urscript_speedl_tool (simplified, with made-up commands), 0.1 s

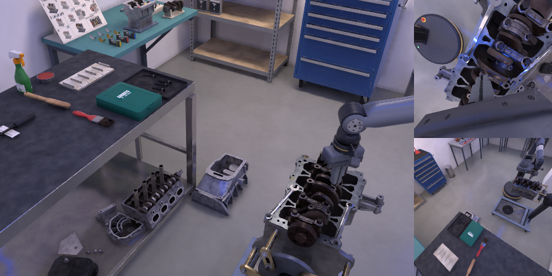R 404 827 916, 0 100 1, -96 0 -29, 4. Base. Camera 1864, 1 60 80, 100 -2 0

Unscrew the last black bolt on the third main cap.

speedl(in_tool([0.000, 0.000, 0.000, 0.01, -0.03, -2.06]), a=5)
rq_move(239)
set_base([0.000, 0.000, 0.00])
